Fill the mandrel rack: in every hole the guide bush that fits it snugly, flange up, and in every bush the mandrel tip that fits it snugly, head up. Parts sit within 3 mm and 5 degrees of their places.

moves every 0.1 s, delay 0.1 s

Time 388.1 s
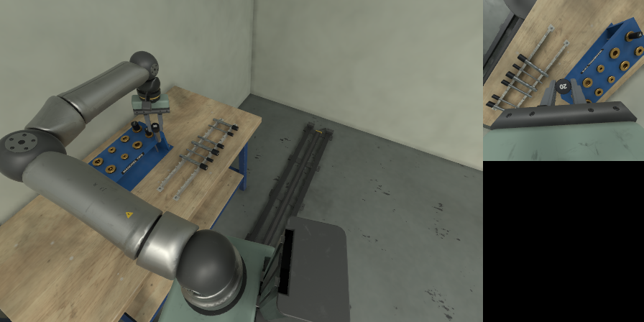C553 R421641390486598487405483475027e403580311

R484490503493518500500e509489508
R484491504493518500500e509489507
R484491504493518501500e510488508
R484493504493518501500e510488508
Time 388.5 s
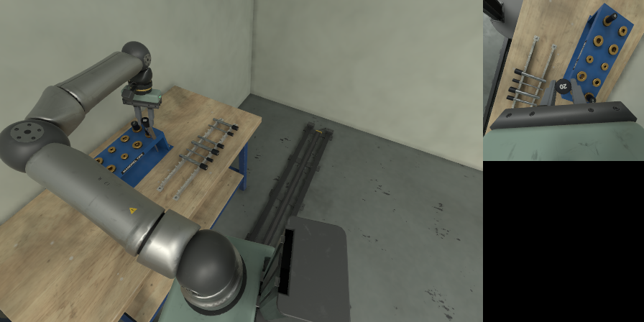C553 R414636392482597481402483504027e406577315

R483493504493518500500e508492507
R484494504493518499500e509491507
R483495504493517500500e510490507
R484495504493518500500
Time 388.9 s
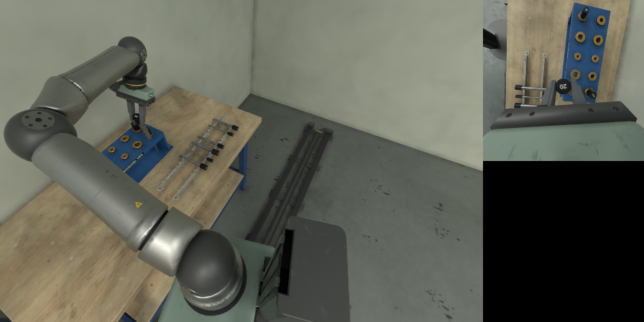C553 R407634393477594476407486533027e410573318

R483496504493518500500
R483497504493518500500
R484498504493518500500e505498506
R484499505493517500500e507495506
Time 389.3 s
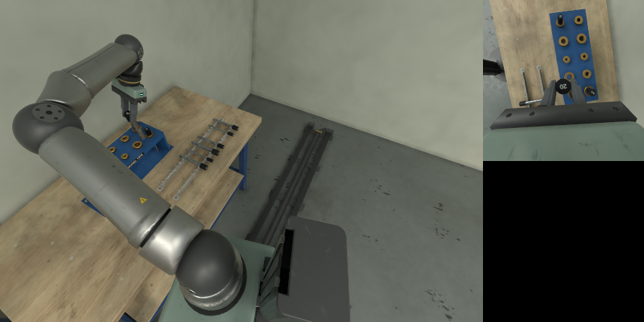C553 R399633395470591473419491558027e412572321

R484498505494517500500e506496506
R487500504494515500500
R490503502496511500500
R494508501498506500500
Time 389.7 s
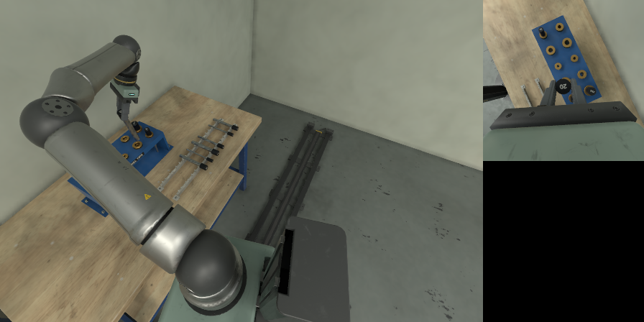C553 R393633397464589472436498577027e414572324

R498511500499502500500
R500508500
hold
hold
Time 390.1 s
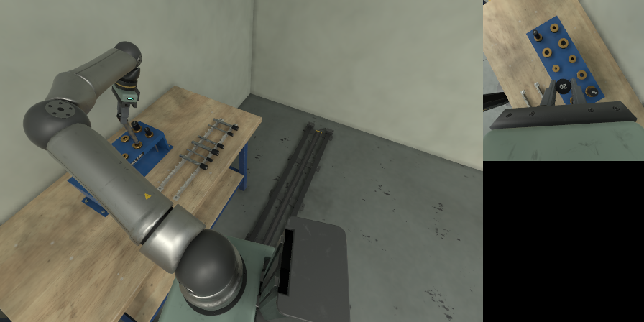C553 R391637397462588472441500581027e414574324

R501502499
R500505499499500500500
R500506499
R500508500
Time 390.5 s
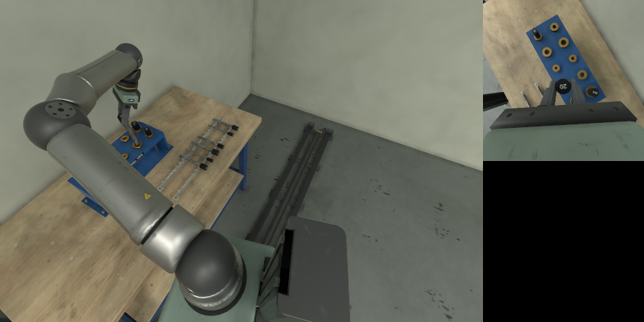C553 R391639397462588472441501581027e413574324

R500514500
R501521500
R501529500
R501537500
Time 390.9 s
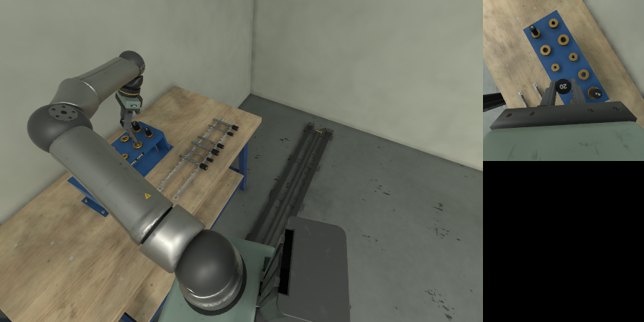C553 R391645397462588471441501581027e412577325

R500541500e494522505
R500539500500500500500e495522505
R500530500e496519504
R501520500e498512503
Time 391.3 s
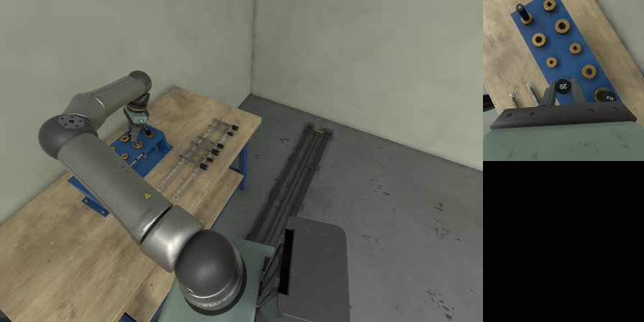C553 R391663397462588471441501581027e410586327

R501511500
R501506500
hold
hold
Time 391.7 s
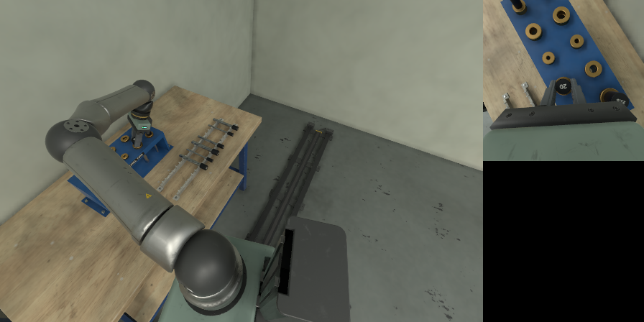C553 R391669397462588471441501581027e410590328

R500501500500500500510
hold
hold
hold
R500498499
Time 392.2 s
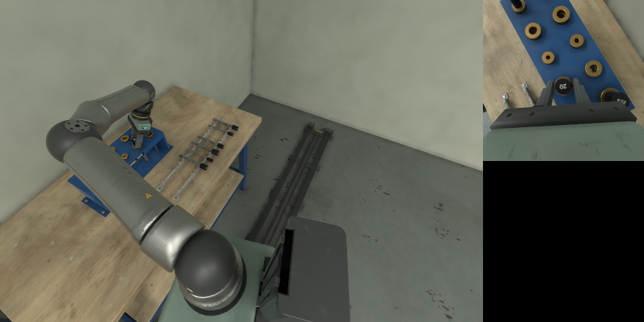C553 R391670397462588471441501581037e410590328

R500491499
R500484500500500500495
R501479500501499500500
R503478500502498500500
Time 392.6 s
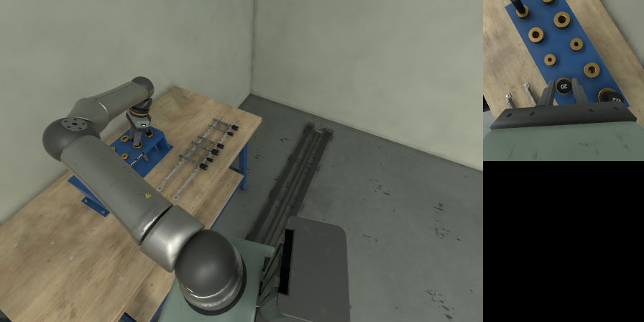C553 R391665397462588471441500580032e410588327

R509483499506495500500
R514490499510492501500
R517494499512489501500
R519497499514488501500
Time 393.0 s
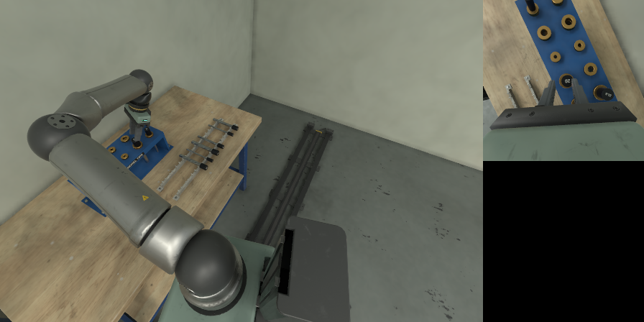C553 R395658397463590478433491574032e409582324

R519500499514488501500
R519502499514488500500
R519505499514488500500e494496486
R519507499515489501500e494498488
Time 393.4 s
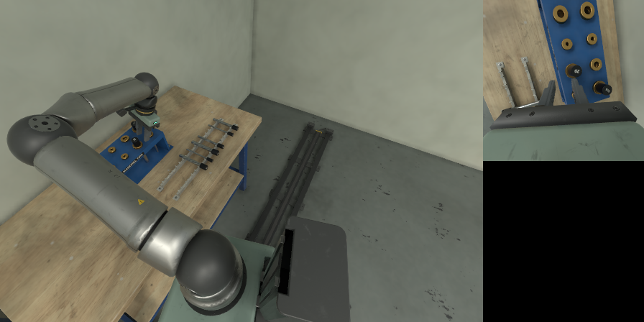C553 R404659396465593491421476557032e408577318

R519509499515488501500
R519510499514488500500
R519511499514488500500
R519511499514488501500
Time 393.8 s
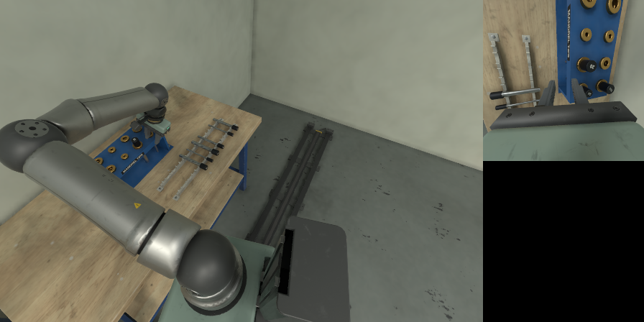C553 R412663396464593505413464535032e406576313

R518511499514488501500
R518511499514488501500e498504500
R518511498514488501500
R519511498515488501500
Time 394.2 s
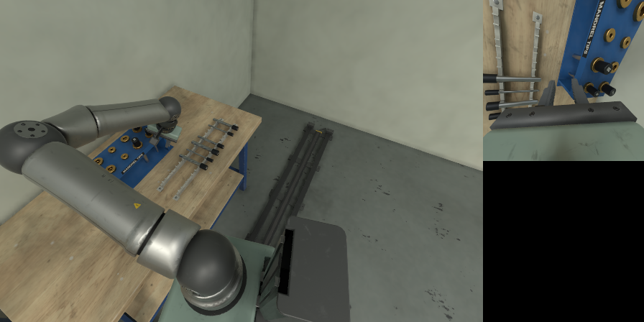C553 R420668395460590518410458510032e405576313

R518511499515488501500
R518511499514489501500
R518511498514489501500e499513509
R518510498514488501500e499517511
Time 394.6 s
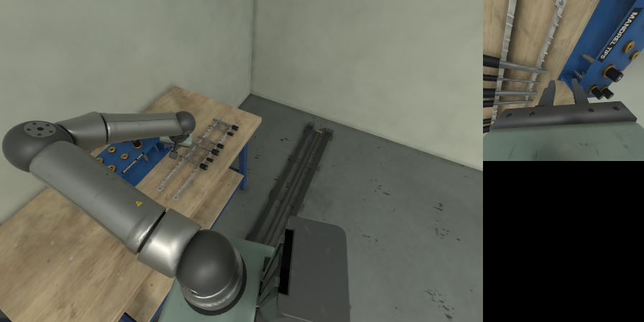C553 R428672395454584530411457485032e406579315

R518510498514488500500
R518510498514488501500
R517510498514488501500
R517511498514488501500
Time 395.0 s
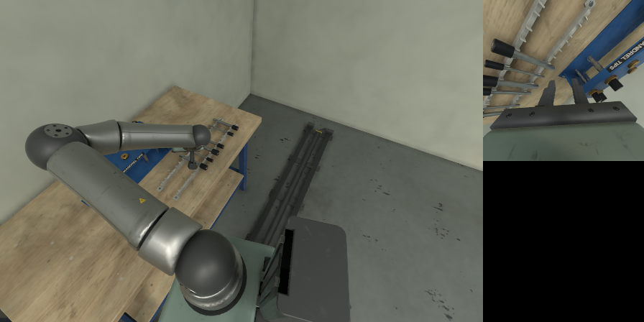C553 R436677394447576538417462460032e406586321

R517510497515488501500
R518510497515488501500
R518510497514488501500
R517510497514488501500
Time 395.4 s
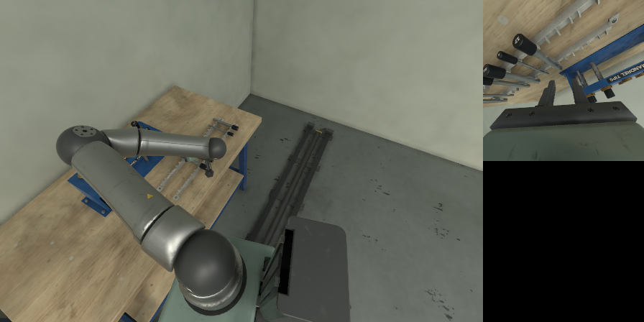C553 R444681393439566544426472438032e410596330

R517510497514488501500e521518526
R518510497514488501500e530507531
R518510497514488502500e536504533
R517510496513488501500e534504529
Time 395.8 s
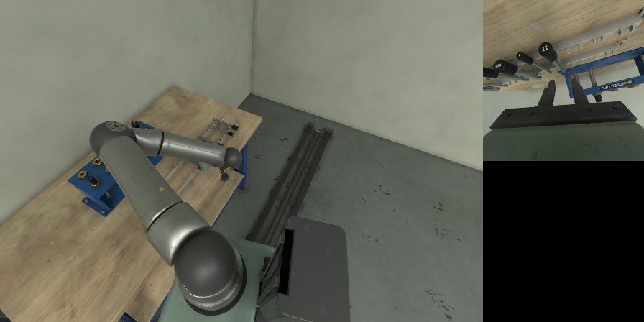C553 R452686391429555545440487421032e419604342

R514509496511490501500e528509522
R511509497509492501500e521510516
R506512499505495500500e518506512
R502513500e511503507
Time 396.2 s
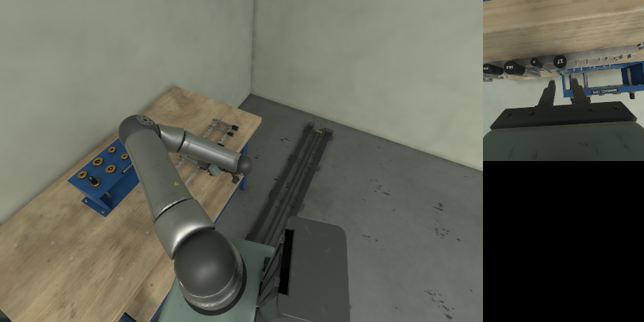C553 R457690390423547542451499413032e431607352

R500508500e505502503
R500503499500500500500
hold
hold
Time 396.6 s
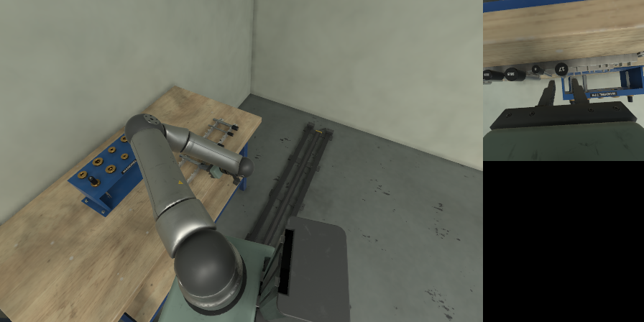C553 R458693390422547542452500412032e434608354

R498506502
R496513503
R497516502
R499515501
